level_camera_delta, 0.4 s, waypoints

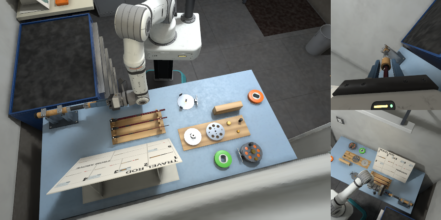R -329 770 373, -98 -2 -21, -15 75 65, 33. Base. Camera 866, 1 91 41, 100 -1 0

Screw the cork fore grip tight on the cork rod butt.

R500501499597498519500 B500500500
